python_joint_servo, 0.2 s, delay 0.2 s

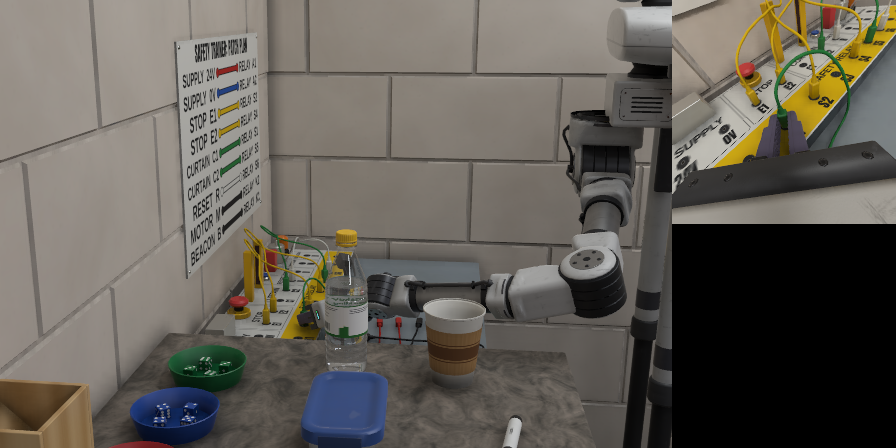R joints -91 73 106 104 -113 -22 49, 781 154 59, 75 -51 -43, -56 -83 0, 12. Torso joints 685. Base. Camera 363 1634 641, 23 -94 -25, -97 -24 0
arm.servo_j([-1.587, 1.269, 1.842, 1.819, -1.972, -0.380, 0.857])
arm.gripper.move(0.012)
torso.move(0.685)
base.move(0.000, 0.000, 0.000)

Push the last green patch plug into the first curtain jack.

arm.servo_j([-1.594, 1.275, 1.844, 1.824, -1.972, -0.384, 0.855])
arm.gripper.move(0.030)
